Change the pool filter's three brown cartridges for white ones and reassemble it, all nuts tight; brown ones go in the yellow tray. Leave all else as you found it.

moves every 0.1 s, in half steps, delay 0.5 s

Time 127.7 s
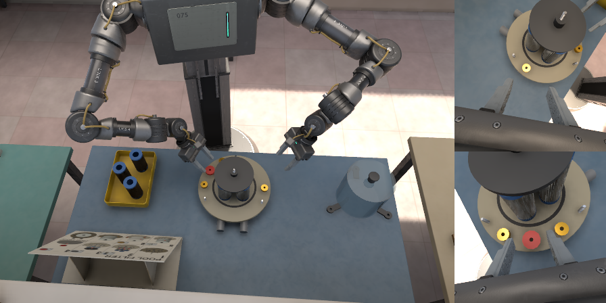C560 R474804417551582474454500411054e380725411 L546776405456588483465500594057e617705458

L620494514503500493500
L618494513502500494500
L618494513502500494500
L619492512502500494500
L615492513503500493500
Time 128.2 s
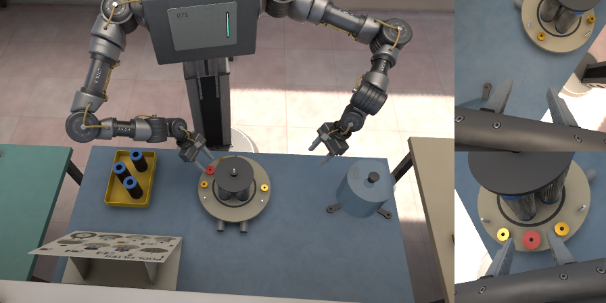C560 R474804417551582474454500411054e380725411 L578775409461591485465500594057e626697474

L596494511502498494500
L573494508502498494500
L540496504501500496500
L516498503
hold
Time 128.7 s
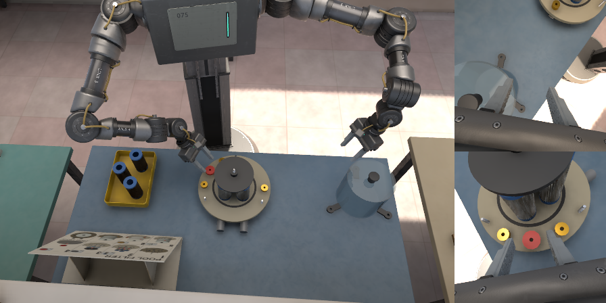C560 R474804417551582474454500411054e380725411 L607773412466593487465500594057e629693480

hold
R504526501 L507500475e490488474
R507550501 L516500449500498500500e480480442
R510566500 L524500419e464474404
R509560495500500500493 L527502406e447476388
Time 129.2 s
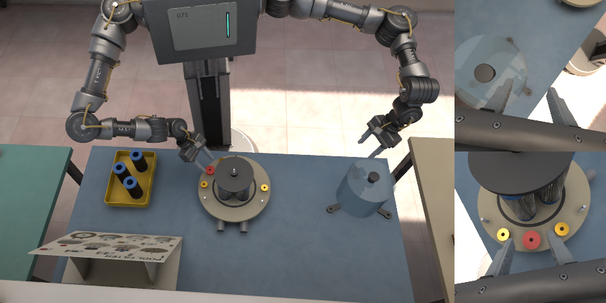C560 R474804417551582474454500411054e380725411 L617772413468594488465500594057e629692480

R507538498 L526502413501498498500e443482389
R501516498e506506502 L523500434e447490413
Re503494500 L513496464498498499500
hold
hold
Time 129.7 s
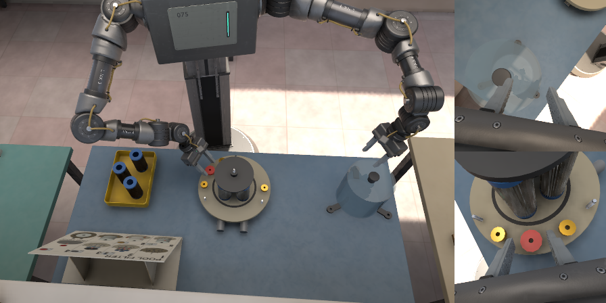C560 R475814417551582474454500411054e381730413 L621772403467594488464500593057e625689470

R502498501498500499460
R500500500500500500460
R498500499500500500490 L500500497
R500500500500500500490
R500496500500500500490
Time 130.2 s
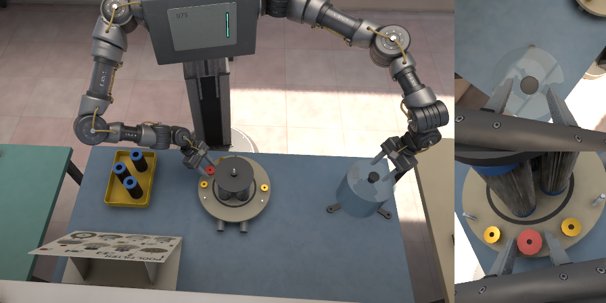C560 R476817417551582474454500411047e383733414 L624772392468594487463500593057e616686452

R500478497500498500500
R500452490
R502424478500494500500
R504404467500490500500
R503394461500486500500e501402454
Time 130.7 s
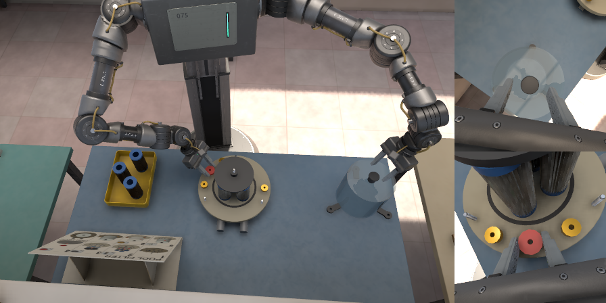C560 R476817417551582474454500411038e383733414 L624772391468594487463500593057e616686452

R503396461500486500500
R509396461502488501500
R519398461502486501500
R545416464502486501500
R575440468500484500500
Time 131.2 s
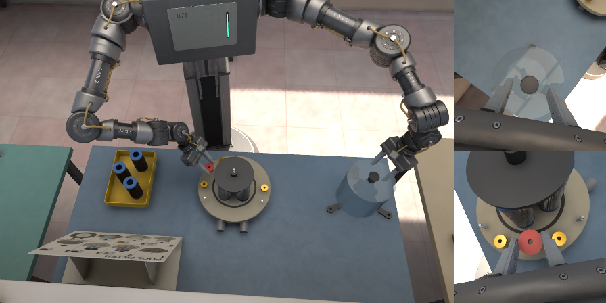C560 R476799411553582477460500408038e381719407 L624772391468594487463500593057e616686452

R595470474500486500500e588468474
R599488480500488500500
R575506486500492500500
R548512492
R520510498498498499500
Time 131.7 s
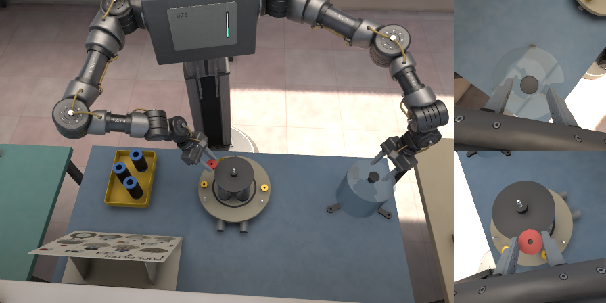C560 R482779403555582483469500405038e384701401 L624772392468594487463500593057e616686452

hold
hold
hold
hold
R500504503 L496526502
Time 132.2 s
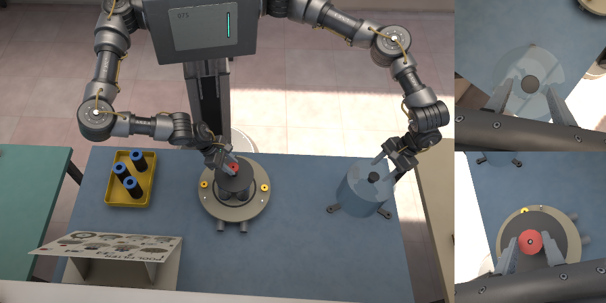C560 R501778399556582487477500403038e404699397 L625772391468594487463500593057e616686452

R498506506 L492552501
R499508504 L490568500
R500508500 L493562497500500500488
R501510498 L496540499
R500510500
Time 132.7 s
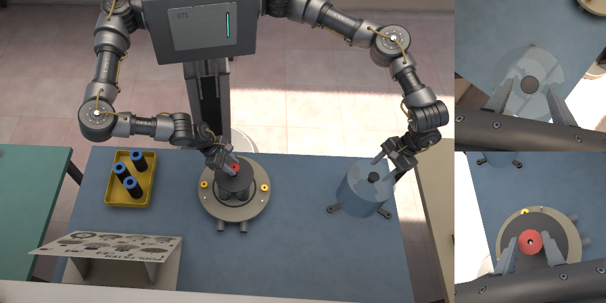C560 R501778399556582487477500403038e404699397 L624772391468594487463500593057e616686452

R499506502 L500502500
R499502502
L500500500
L500500500500500500460
L500500500500500500460
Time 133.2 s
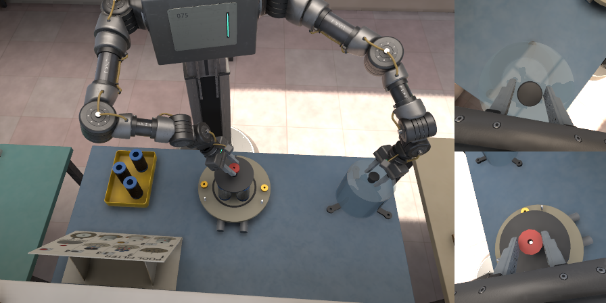C560 R501780400556582487477500403038e404701397 L623785391468594488463500593045e613694450

L500498500500500500490
L500498500500500500490
L499496502500500500490
L489478501
L473454501500498500500
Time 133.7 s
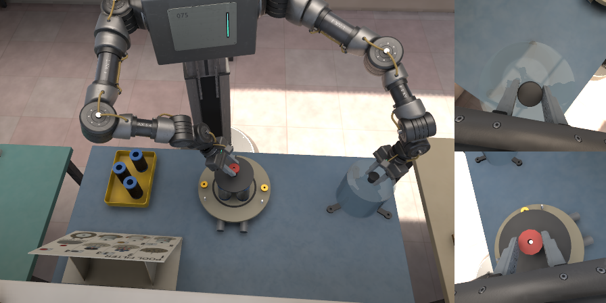C560 R501781400556582487477500403038e404701397 L623786391468594487463500593037e613695450

L445430502
L423414507499496502500
L407410507499496502500
L404412507499496502500
L403416506
L405418506500498503500e508462512
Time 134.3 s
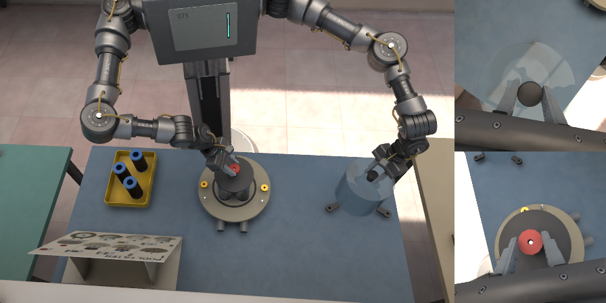C560 R501781400556582487477500403038e404701397 L620781391469594488462500593037e615692452

L405418506499496502500
L405418506499496502500
L404420507
L410422507500498503500
L421434506e487462484
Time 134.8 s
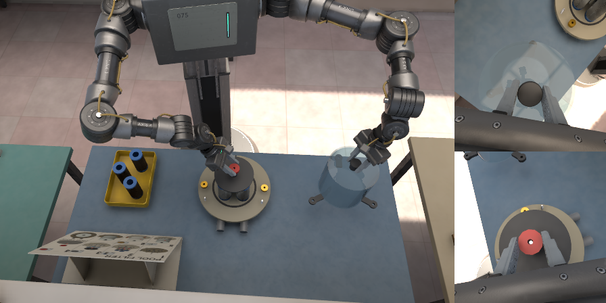C560 R501780400556582487477500403038e404701397 L598761393470594486459500591037e622683462

L439446502499498502500e487462487
L463468504e491472492
Le495488496
L499496502500500500500
hold
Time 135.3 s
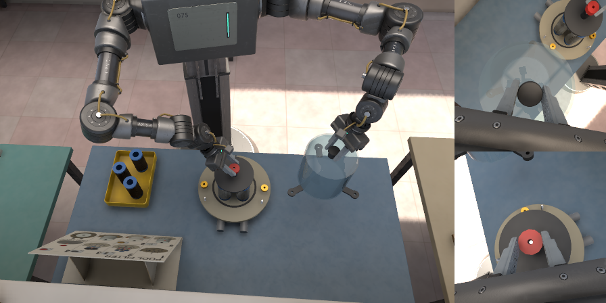C560 R501780400556582487477500403038e404701397 L576743394469594485456500590037e621675461

hold
R499510502
R499520502500500500514
R499518502500500500505
R500508500
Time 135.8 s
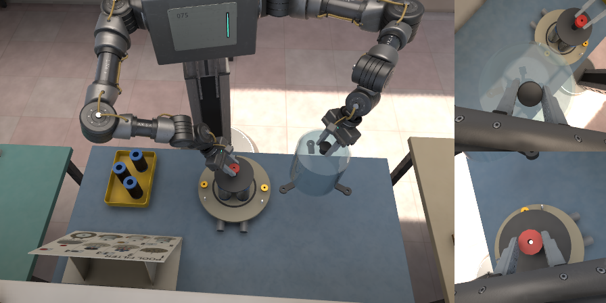C560 R501780400556582487477500403038e404701397 L570738394469594485456500590037e619670459

hold
R497502503
R480510512500498500500
R465518518
R468514502500496500500
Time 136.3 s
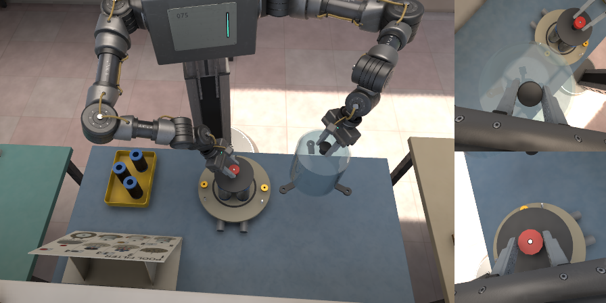C560 R501783400556582487477500403043e404703398 L570738394469594485456500590037e619670459

R486510486
R538502472500496500500
R579500479500496500500
R576498492500498500500
R536498513500498500500
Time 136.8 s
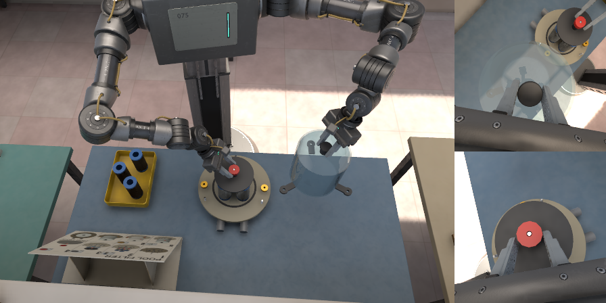C560 R496786401556582487478499402043e399705399 L570738394469594485456500590037e619670459

R466498526e470492499
R417496523498496499500
R418496509
R463496488500496500500
R536496475500496500500
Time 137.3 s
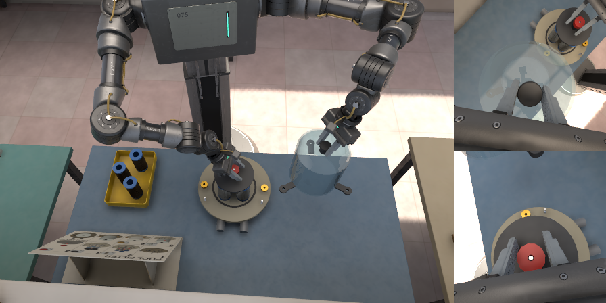C560 R508786399556582490482500402043e410706398 L571739394469594485456500590037e619670459

R586500477
R580500493500498500500 L510502498
R534500512
R461498525500498500500
R413496522498496499500
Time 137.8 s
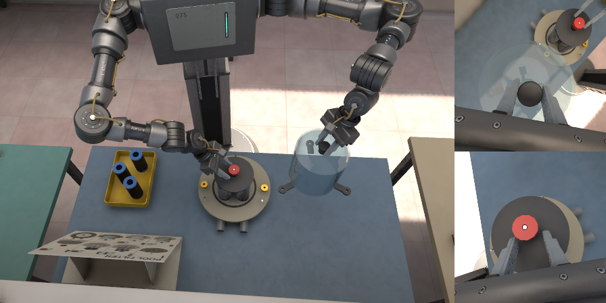C560 R495786400557582491484500401043e399704398 L569738395470594485456501590037e619670459

R419498504
R464498487500496500500
R537498476500496500500
R585500481500496500500e579498494
R579500497500498500500e575500496
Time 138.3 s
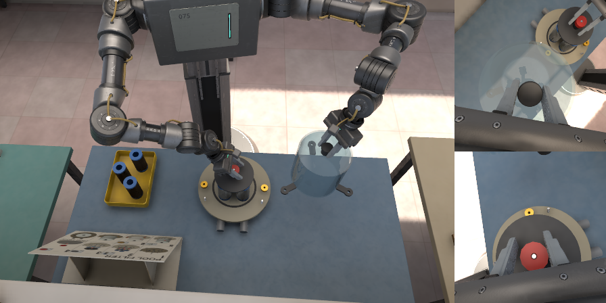C560 R503786400556582492487500401044e408705398 L571739394469594485456500590037e619670459

R531500515500498500500e530496498
R460500524
R414496518498498499500
R419498501500496500500
R466498485500496500500
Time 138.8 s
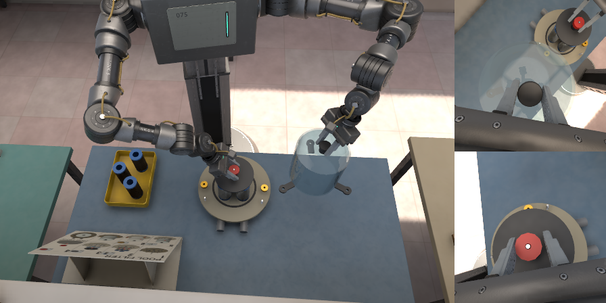C560 R507786399557582495491500400043e409704398 L570738395469594485456500590037e619670459

R539498477500496500500
R587500485500496500500
R581500501498498499500
R534500515498498499500
R461502520
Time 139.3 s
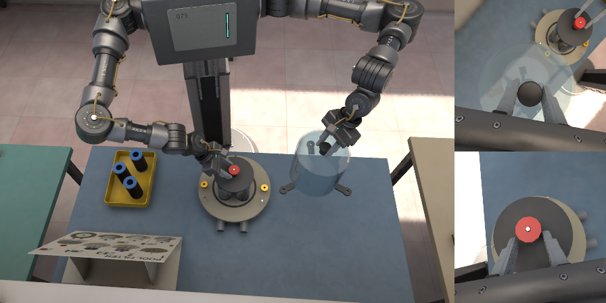C560 R495786400557582496494500400043e399703398 L569738394470594485456500590037e619670459

R413500512500498500500
R418498496500496500500
R468498482
R539498480500496500500
R587500491500496500500
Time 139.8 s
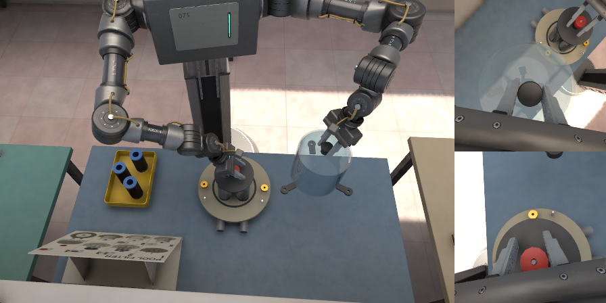C560 R507786401557582498497500400043e410704398 L571739394469594485456500590037e619670459

R580500506
R536498516500500500500e532494498
R482500513500498500500e488492498
R453496498
R458498494
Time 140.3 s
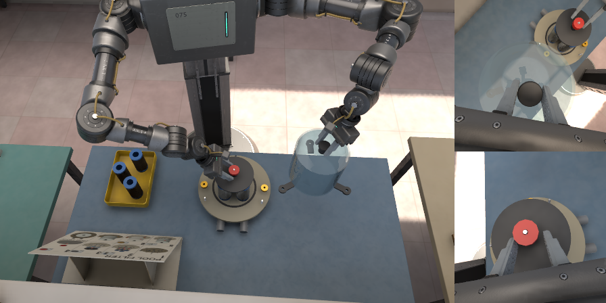C560 R500786400557582501501500400044e401703398 L569738395470594485456501590037e619670459

R481498498
hold
hold
hold
hold
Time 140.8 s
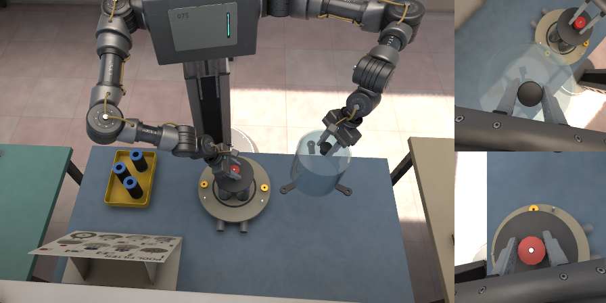C560 R502786400557582501502500400043e407703397 L570738394469594485456500590037e619670459

hold
R493498502
R496498502
hold
hold
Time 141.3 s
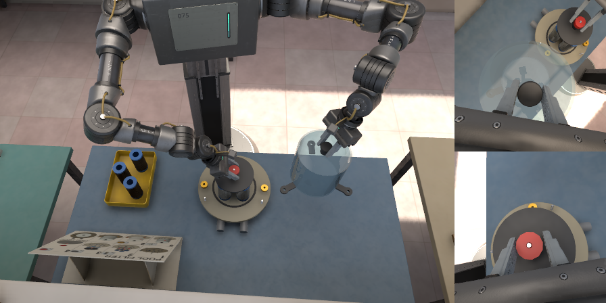C560 R502786400557582501502500400043e405703398 L570739394469594485456500590037e619670459

hold
hold
R474498510
R456498513
R460500499
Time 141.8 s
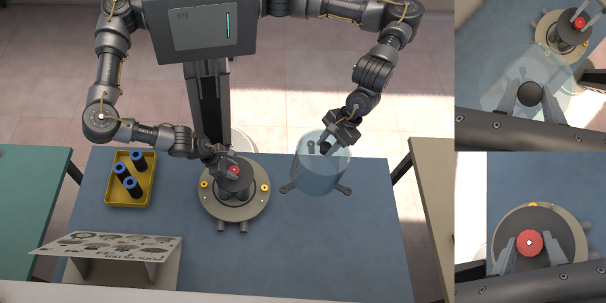C560 R501786400557582501502500400043e404703398 L570738394469594485456500590037e619670459

R488500483
R539498480
R580498493
R576498510
R533498519
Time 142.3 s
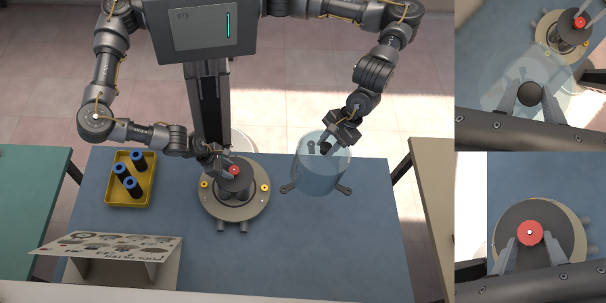C560 R496786401557582501501500400043e400702398 L570739394469594485456500590037e619670459

R462500518
R413498509
R415498493
R461498481
R536498480e542496496
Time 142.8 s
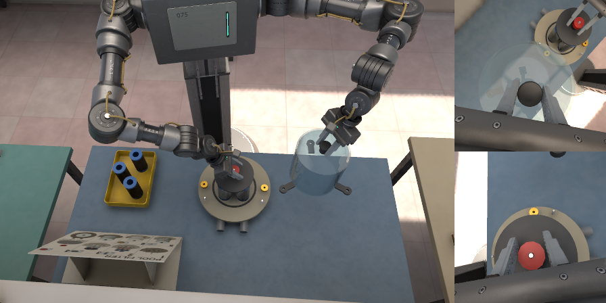C560 R506786400557582501502500400043e409703398 L570738395469594485456500590037e619670459

R586500492e585500494
R586498511
R547500518
R469502519
R413498509 L493492502
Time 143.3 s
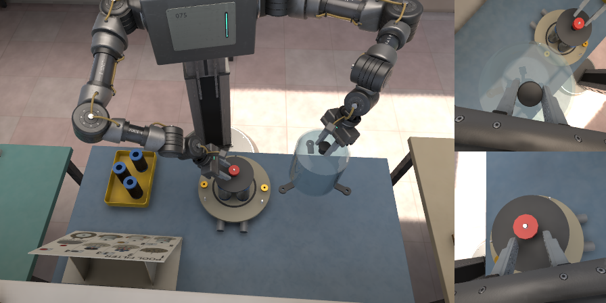C560 R496786399557582501502500400044e400702398 L568738395470594485456501590037e619670459

R409500491 L486488504
R447500483
R527496483
R585500494
R588500512
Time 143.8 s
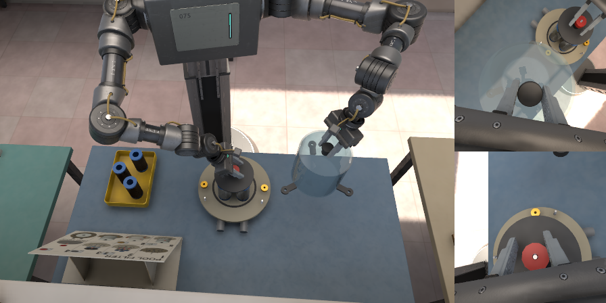C560 R503786401558582501502499400043e404703397 L572739394469594485456500590037e619670460

R547500518
R471504517 L506500499
R414498511
R411498492e433488503 L485488506
R449498484
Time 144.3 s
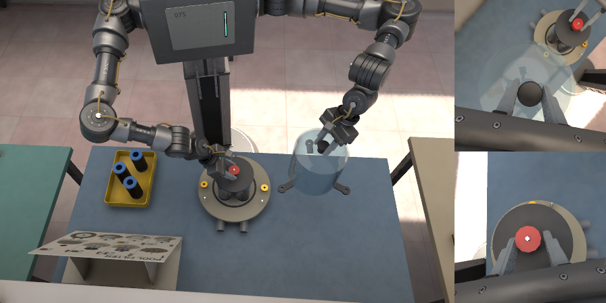C560 R505785400558582502503500400043e408703398 L569738395470594485456500590037e619670459

R506496489 L492490504
R543498504
R544492510 L511502499
R517486504
R496486502
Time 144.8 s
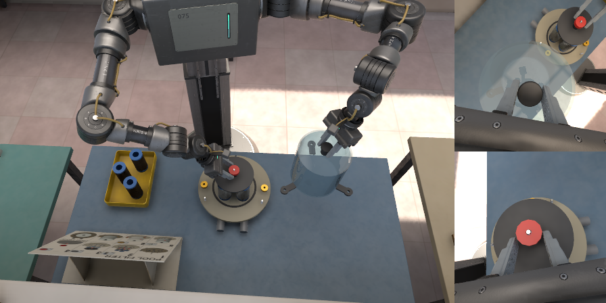C560 R496786400558582501502500400043e400703398 L570738394469594485456500590037e619670460

hold
L493492502
R499498502500500500460
R504500501500500500460
R503500500500500500460
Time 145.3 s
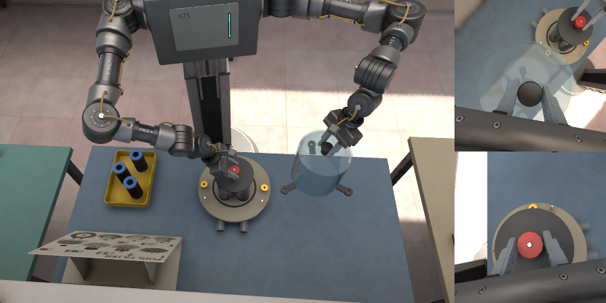C560 R502784400557582501502500400043e404702397 L571739394469594485456500590037e619670459

R499500502500500500461
hold
hold
hold
hold
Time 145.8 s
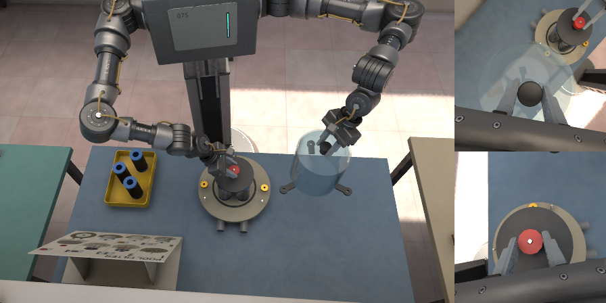C560 R500784400557582501502500400039e403701397 L570738394469594485456500590037e619670459

hold
hold
hold
hold
R500500500500516500500
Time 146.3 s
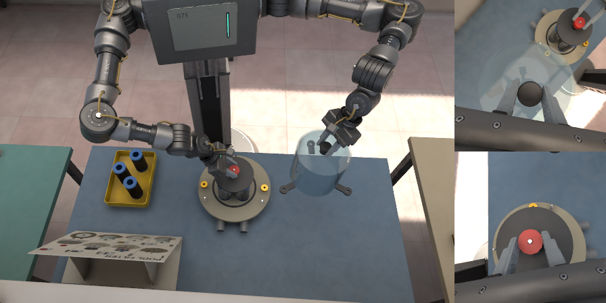C560 R500784400557582501502500400038e403701397 L570738394469594485456500590037e619670459

R498500499500534500500
R498500499500546500500
R497500497500550500500
R498500499500548500500
R500498497500544500500
R500498497500528500500
R500498497500514500500
